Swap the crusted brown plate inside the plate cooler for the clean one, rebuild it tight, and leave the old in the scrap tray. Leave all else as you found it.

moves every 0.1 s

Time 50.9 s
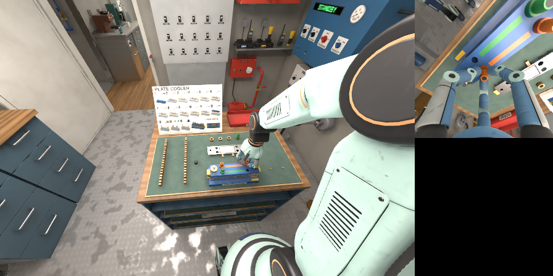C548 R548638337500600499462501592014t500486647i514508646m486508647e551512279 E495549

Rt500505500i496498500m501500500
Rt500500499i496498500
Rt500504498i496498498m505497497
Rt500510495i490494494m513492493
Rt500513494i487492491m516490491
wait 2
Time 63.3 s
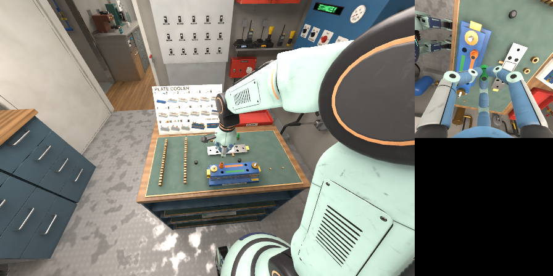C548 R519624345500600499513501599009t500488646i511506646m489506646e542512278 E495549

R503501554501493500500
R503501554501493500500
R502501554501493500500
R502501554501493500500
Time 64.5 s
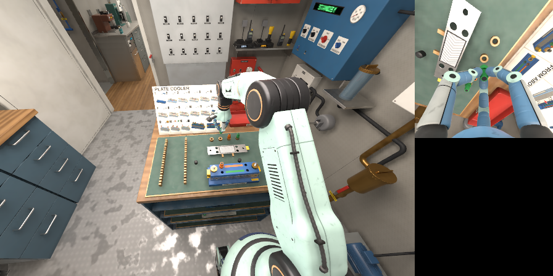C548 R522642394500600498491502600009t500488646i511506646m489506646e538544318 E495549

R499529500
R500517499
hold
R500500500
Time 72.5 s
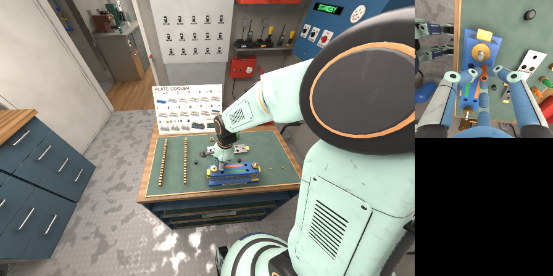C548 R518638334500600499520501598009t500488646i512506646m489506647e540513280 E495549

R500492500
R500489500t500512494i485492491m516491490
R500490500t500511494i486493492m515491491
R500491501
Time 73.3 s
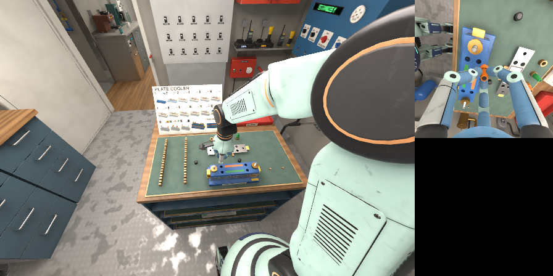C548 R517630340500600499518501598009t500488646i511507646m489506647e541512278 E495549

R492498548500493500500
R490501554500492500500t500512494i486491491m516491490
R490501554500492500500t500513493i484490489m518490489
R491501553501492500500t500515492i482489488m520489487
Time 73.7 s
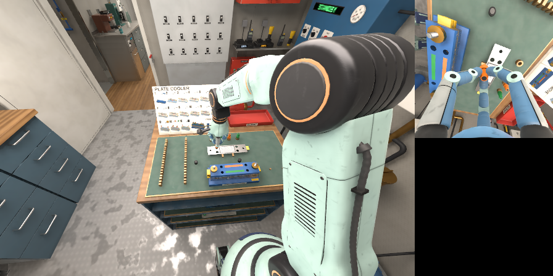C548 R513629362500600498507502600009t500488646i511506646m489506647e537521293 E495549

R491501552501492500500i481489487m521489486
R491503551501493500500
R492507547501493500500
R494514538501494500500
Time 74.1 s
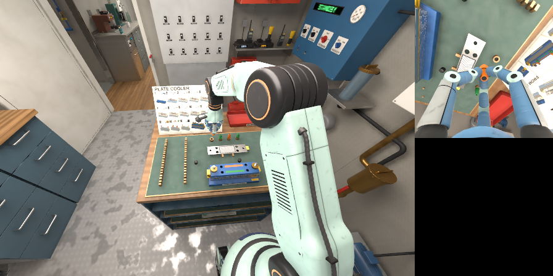C548 R509630384500600498496502600009t500488646i511506646m489506646e533535309 E495549

R496521528501496500500
R497529518501498500500
R498534510501498500500
R499533504
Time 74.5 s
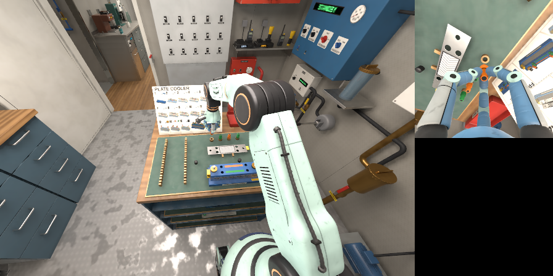C548 R508642392500600498491502600009t500488646i511506646m489506646e531546317 E495549

R499529501
R500516500t500513493i483492489m518490489
R500505499t500511495i486493492m515492492
hold
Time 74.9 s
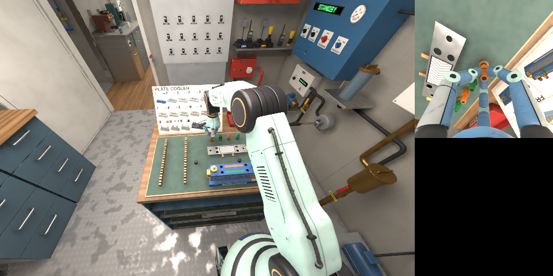C548 R508650393500600499491501600009t500488646i511506646m489506646e530549319 E495549

hold
hold
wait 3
R500501500
R500503500
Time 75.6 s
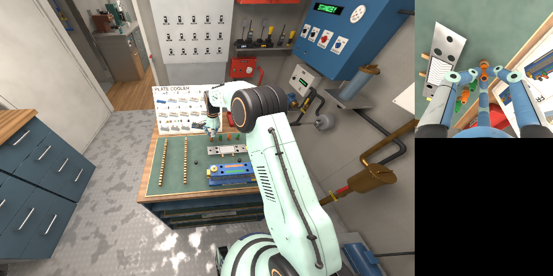C548 R508650393500600499491501600009t500488646i511506646m489506647e530549319 E495549

R500504500
R500505500
R500504500
R500503500
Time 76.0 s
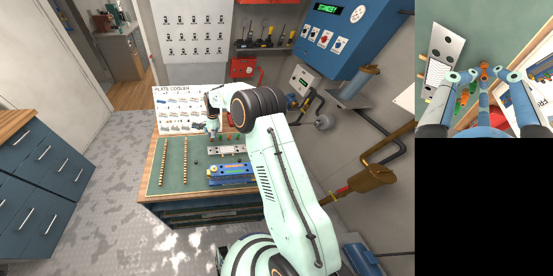C548 R508652393500600499491501600009t500488646i511506646m489506647e530550320 E495549

R500501500
hold
hold
R500503500
R500506500
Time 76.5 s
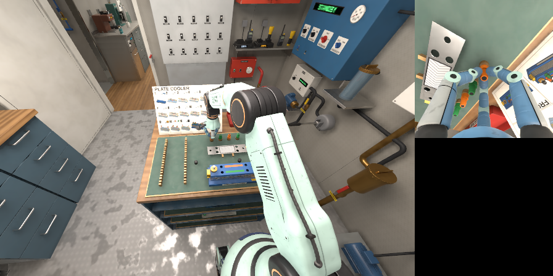C548 R508653393500600499491501600009t500488646i511506646m489506647e530550320 E495549

R500505500
hold
hold
Rt500508496i489495494m512494493
Rt500503499i496498498m504498498
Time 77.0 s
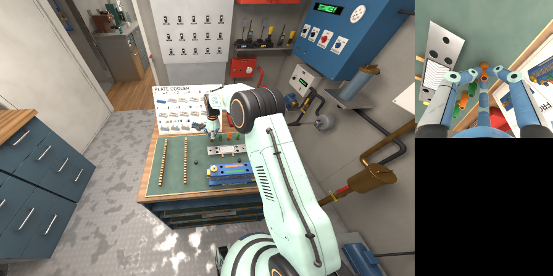C548 R508654393500600499491501600009t500488646i512507646m489506647e530551320 E495549

Rt500499500i501500500m499500500
Rt500497500i503501500m497501500
Rt500495500i504502500m496502500
Rt500491500i507505500m492505500
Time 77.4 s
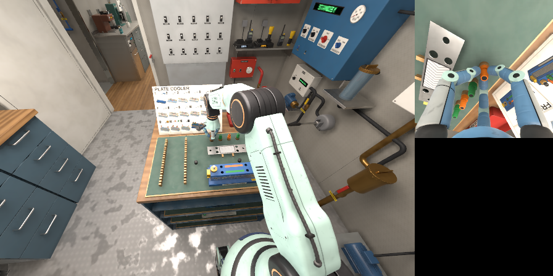C548 R508654393500600499491501600018t500483647i515508646m485508647e530551320 E495549

Rt500493500i505503500m494504500
Rm497502500
hold
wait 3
R500485500t500493500i506504500m494504500
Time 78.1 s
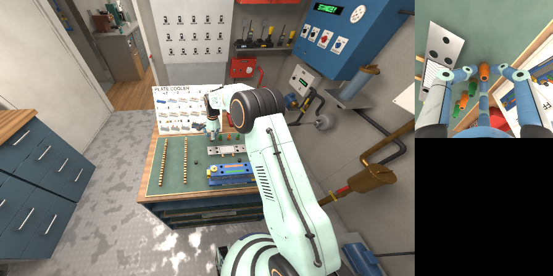C548 R508654393500600499491501600028t500478647i519511646m481511647e530551320 E495549

R500470500
R500462500t500494500
R500461498
R500465493i501501500
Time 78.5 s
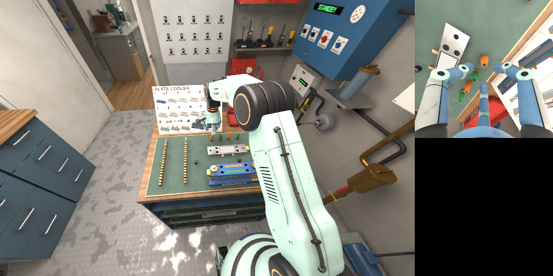C548 R508641393500600500491500600042t500471647i525514646m475515647e531544316 E495549

R500472485
R500481472
R501489461
R501495454
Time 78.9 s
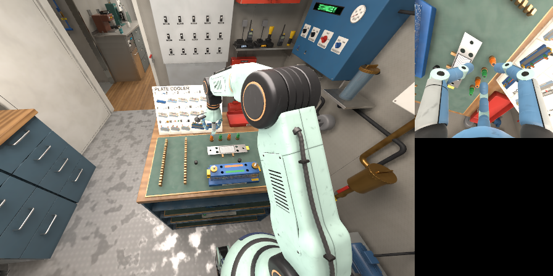C548 R508630381500600500491500600043t500470647i525515646m475515647e533533306 E495549

R501498450
R501499450
R501499449
R500500449
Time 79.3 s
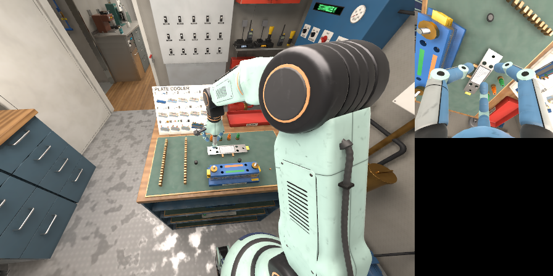C548 R509630362500600500491500600043t500470647i525515646m475515647e535520292 E495549

R500500449
R501499449
R501499452
R501502463499500501500
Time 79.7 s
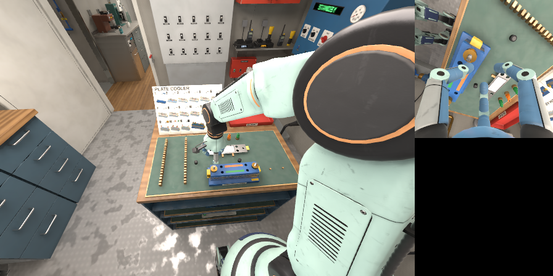C548 R509630337500600500491500600043t500470647i525515646m475515647e539513277 E495549

R501504475
R500502488
hold
R500500500
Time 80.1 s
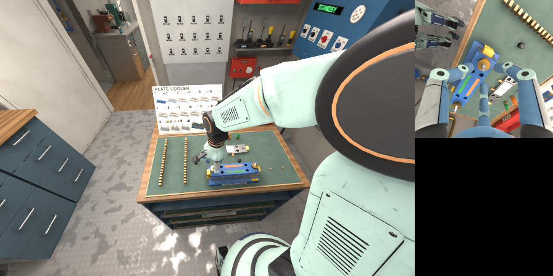C548 R509631330499600500491500600043t500470647i525515646m475515647e540511273 E495549

hold
hold
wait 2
R500514500500507500500
R500526499500514500500
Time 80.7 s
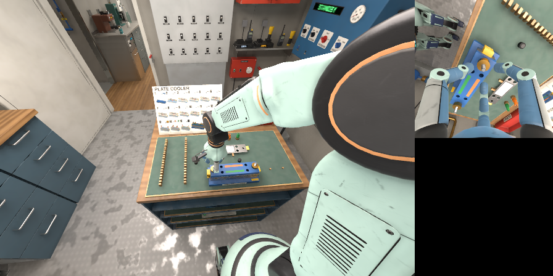C548 R509633330499600499495501600043t500470647i525515646m475515647e539512275 E495549

R500526500500512500500
R499518500500506500500
R500510499
hold
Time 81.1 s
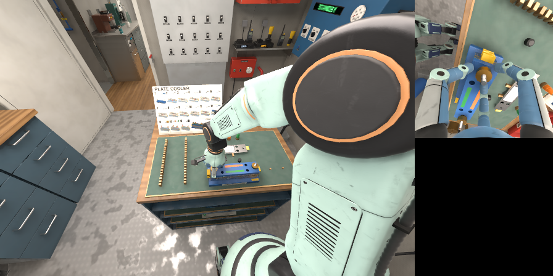C548 R509641330500600499507501600043t500470647i525515646m475515647e536514280 E495549

hold
hold
Rt500505500i496497500m505497500
hold
Rt500505500m505497500
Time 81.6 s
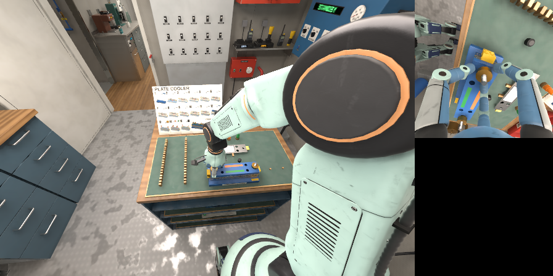C548 R509641330500600499506501600036t500474647i523513647m478513647e536514280 E495549

Rt500505500i496498500m505497499
Rt500505500i496498500m505497500
Rt500505500i496498500m501499500
Rt500501500i499500500m502499499
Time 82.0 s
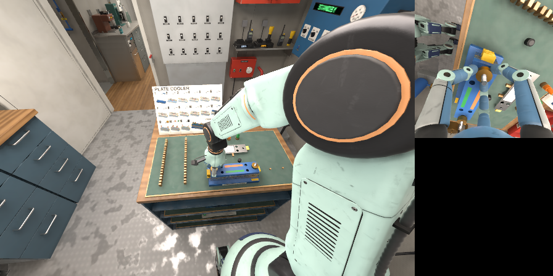C548 R509641330500600499506501600028t500479647i520512647m480512647e536514280 E495549

Rt500507497i492496496m510494495
Rt500511495i486492493m516491492
Rt500512495i486491493m516490492
R500500500500487500500t500511495
R500499500500464500500
R500499500500448500500m516492492
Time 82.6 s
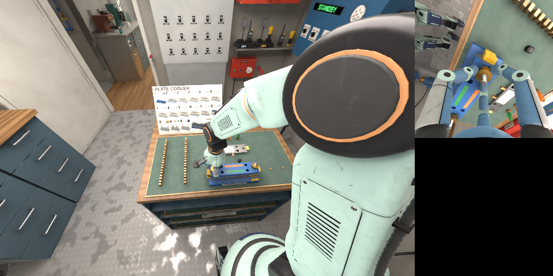C548 R509641330500600499482501598026t500480647i518511646m481510647e536514280 E495549

R500499500501444500500
R500499500501444500500t500513494i486491492m518491491
R499499500500442500500t500515493i484490491m520490489
R499499500500443500500t500516492i482488489m522489487
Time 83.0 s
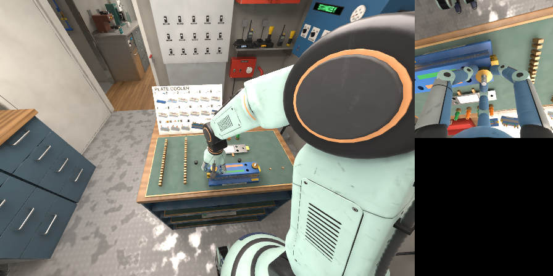C548 R509641330500600500420500560025t500480646i518511646m481510647e536514280 E495549

R499499500500443500500i482489490m522489488
R499499500500442500500
R499499500500442500500
R499499500500443500500
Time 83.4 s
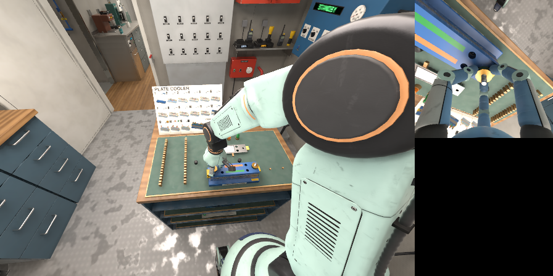C548 R509641330500600499405500468025t500480646i518510646m482510646e536514280 E495549

R499499499500443500500
R500499499500443500500
R500499499500442500500
R500499499500443500500
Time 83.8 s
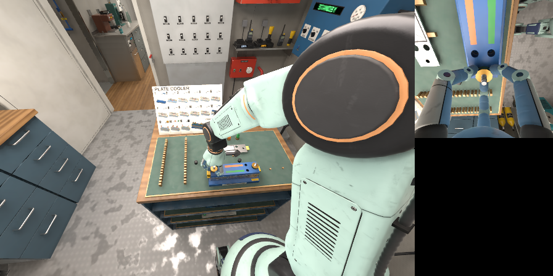C548 R509641330500600499453499411025t500480646i518510646m482511646e536514280 E495549

R500499499500443501500i481490490m520488489
R500499499500455501500
R500499499500479500500
hold
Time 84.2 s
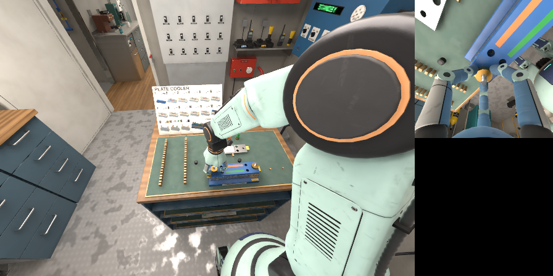C548 R509641330500600499524499403025t500480646i518510646m482510646e536514280 E495549

hold
Rt500512495i485492493m515491492
R500499499500502500500t500504498i495497498m505497498
R500499499500504500500t500499500i501500500m499500500
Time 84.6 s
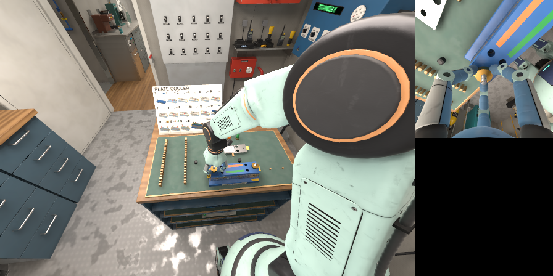C548 R509641330500600499523499403026t500479647i519510646m482510647e536514280 E495549

R500499500500509500500t500497500i502502500m497502500
R500500500500528500500t500496500i504503500m496502500
R500500500500547500500t500493500i507505500m493504500
R500500500500556500500i505503500
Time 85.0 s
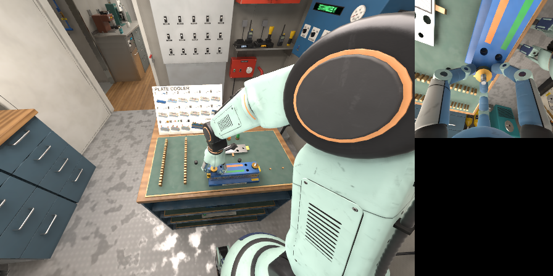C548 R509641330500600499484499401036t500473647i523513646m478513647e536514280 E495549

R500500500500558500500t500497500m497502500
R500500500500557500500i500501500
R500500500500558500500
R500500500499558500500
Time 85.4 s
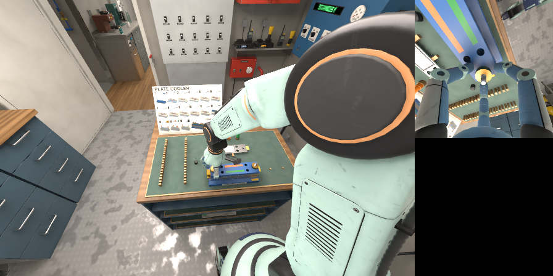C548 R509641330500600500414500449043t500470647i526515646m475515647e537514280 E495549

R500500500499558500500
R500500501500557500500
R500500500500558500500
R500500500500558500500
